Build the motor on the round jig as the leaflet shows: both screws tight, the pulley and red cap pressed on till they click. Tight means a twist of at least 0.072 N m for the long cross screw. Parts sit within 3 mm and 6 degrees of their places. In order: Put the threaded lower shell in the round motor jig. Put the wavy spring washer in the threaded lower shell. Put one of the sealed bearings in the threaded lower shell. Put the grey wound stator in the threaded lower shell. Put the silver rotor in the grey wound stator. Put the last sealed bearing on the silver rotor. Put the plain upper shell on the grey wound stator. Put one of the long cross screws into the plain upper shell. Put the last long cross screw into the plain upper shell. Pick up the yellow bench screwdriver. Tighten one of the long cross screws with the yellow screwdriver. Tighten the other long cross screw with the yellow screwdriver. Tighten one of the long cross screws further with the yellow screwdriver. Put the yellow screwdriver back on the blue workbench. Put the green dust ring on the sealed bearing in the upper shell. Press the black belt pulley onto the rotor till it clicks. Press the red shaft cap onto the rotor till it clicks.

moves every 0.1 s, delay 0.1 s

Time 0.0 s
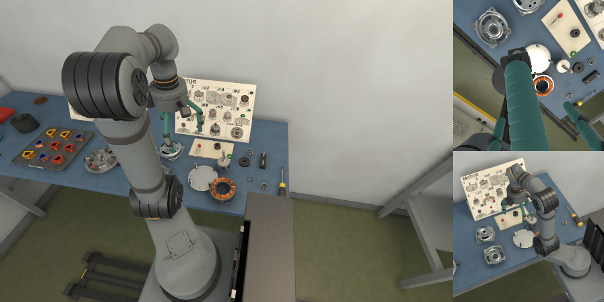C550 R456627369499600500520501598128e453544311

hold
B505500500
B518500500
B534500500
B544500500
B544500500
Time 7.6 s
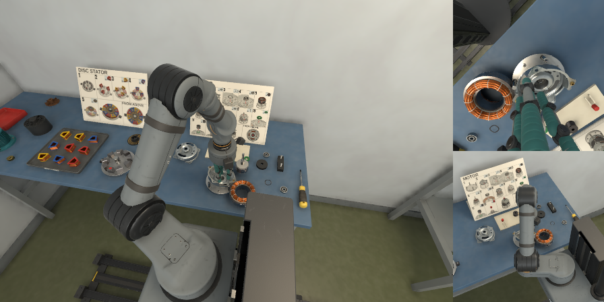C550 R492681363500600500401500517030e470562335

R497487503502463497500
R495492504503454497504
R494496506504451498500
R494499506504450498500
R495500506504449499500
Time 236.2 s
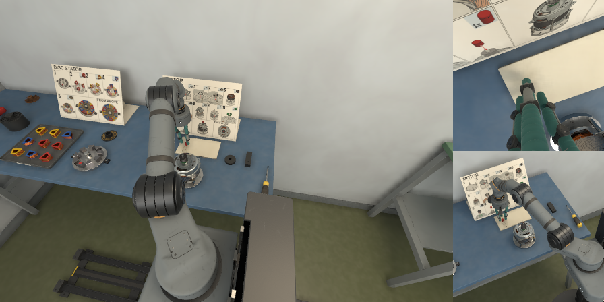C550 R444697430500600500598500519028e447597377

R499510500
R500503500
hold
hold
hold
R500500500500500500472
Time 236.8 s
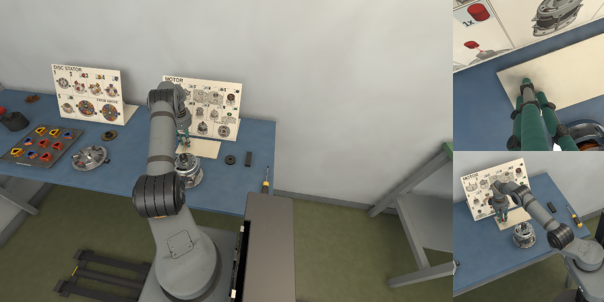C550 R444700430500600500598500519028e447600378

hold
hold
hold
hold
hold
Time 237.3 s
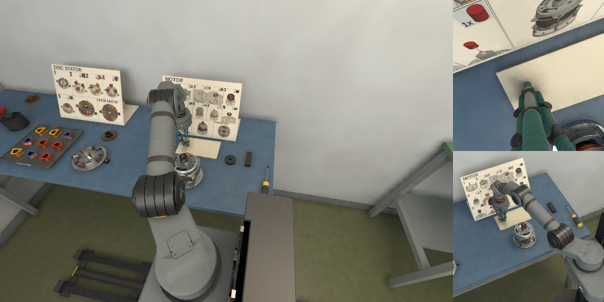C550 R444700430500600500598500519015e447600378

hold
hold
hold
hold
R500486499500501500500
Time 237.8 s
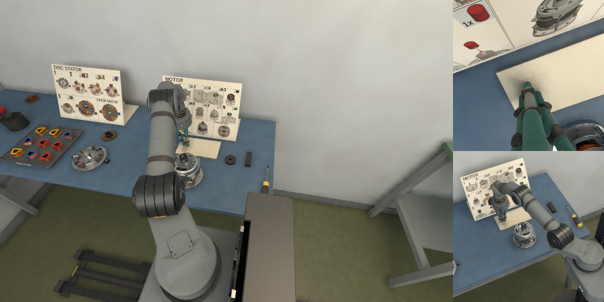C550 R444700430500600500598500519014e447600378

R500471498500502500500
R501458494500504500500
R502450488499507500500
R504449481499509500500
R506452472499509500500
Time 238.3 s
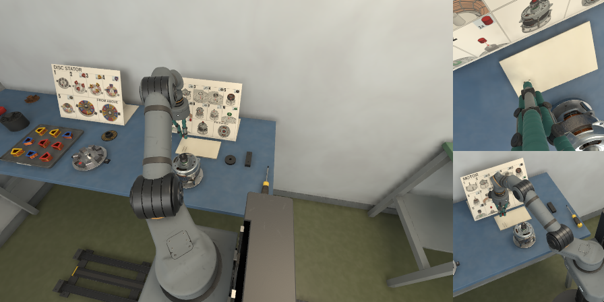C550 R444680427500600501599500511014e447587372

R507458463499510500500
R508464457499511499500
R509472452498511499500
R510479448498510499500
R510486447498509499500
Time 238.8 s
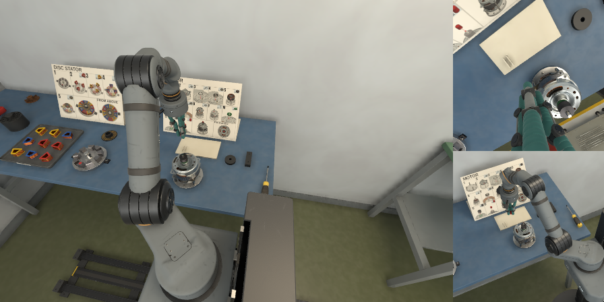C550 R448661404500600502600501492014e447563352

R509491449498508499500
R507495459498505500500
R506498471498503500500
R504500485
hold
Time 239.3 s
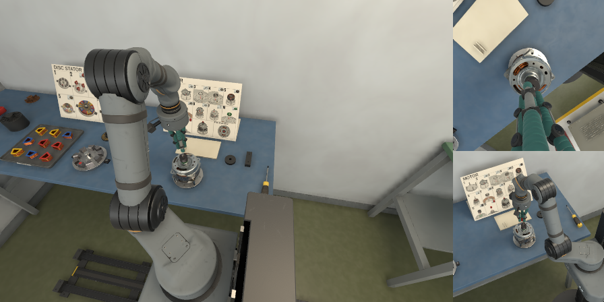C550 R451657382500600502598501482014e446552333

hold
hold
R499508497
R499515493
R499516495
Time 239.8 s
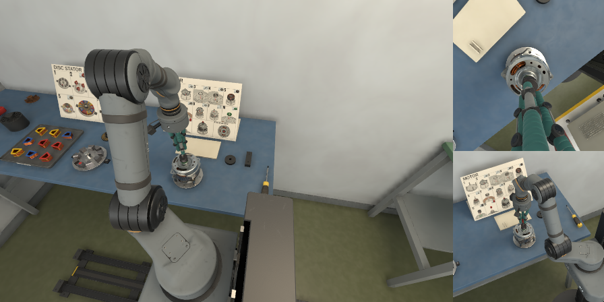C550 R451659381500600500598500482014e446552333

R500512499
R500506500
R500502500
hold
hold
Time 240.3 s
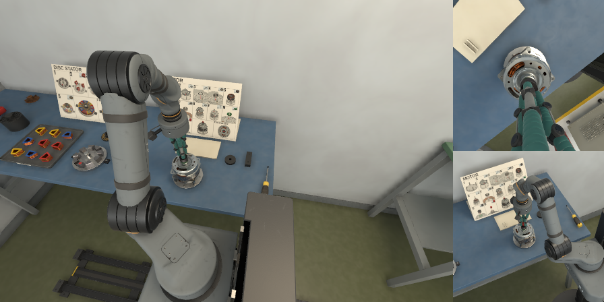C550 R451664380500600500598500481014e446553334

R500503500
R500507500
R500508500
R500508500
R500508500
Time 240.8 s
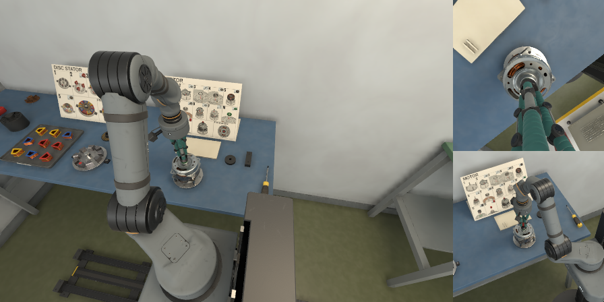C550 R451665381500600501598500482014e446554335

hold
hold
R500506500
R500503500
R500501501
R500499500
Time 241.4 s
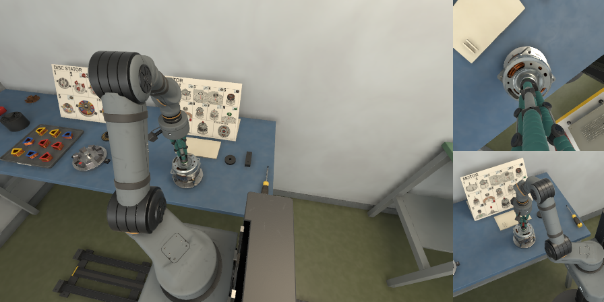C550 R451665380500600501598500482014e446554335

hold
R500499500
hold
hold
R500499500500500499514
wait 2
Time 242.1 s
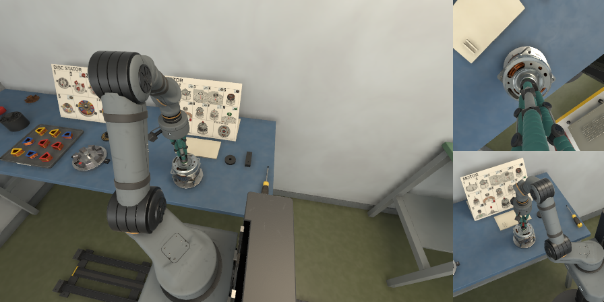C550 R451665380500600501598500482015e446554335

hold
hold
hold
hold
hold
R500489500
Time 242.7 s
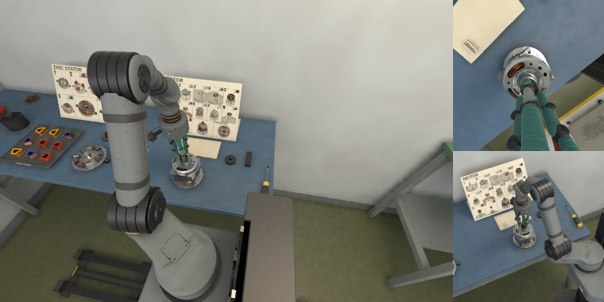C550 R451665380501600501598499482028e445554335

R501478499500500500536
R503472493
R505470487
R507468482
R507468480
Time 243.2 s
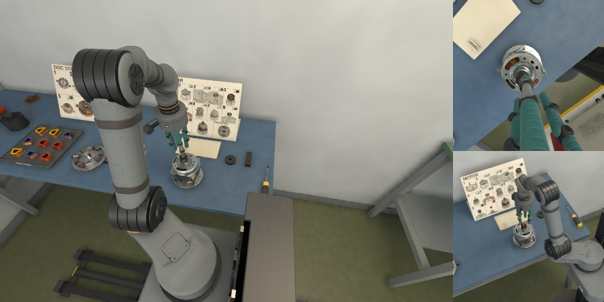C550 R452651377501600501598500482044e446549326

R507474483
R505482488
R503491494
R501498498
hold
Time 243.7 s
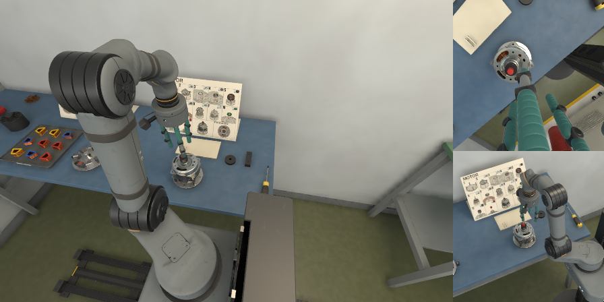C550 R454641370501600501598500482064e446545315

hold
hold
hold
hold
hold
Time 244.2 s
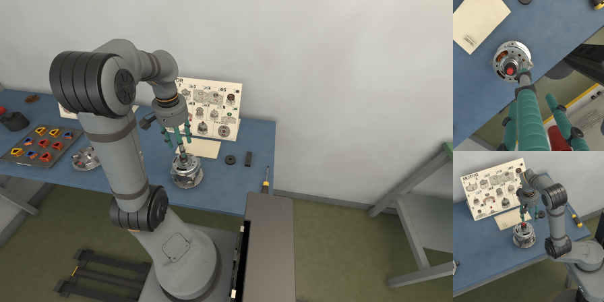C550 R454641370501600501598499482064e446546315

hold
hold
hold
hold
hold
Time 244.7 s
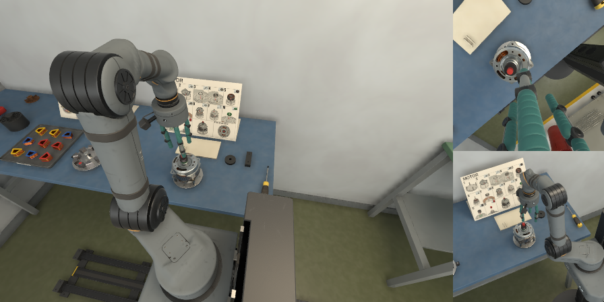C550 R454641370501600501598499482064e446546315

done
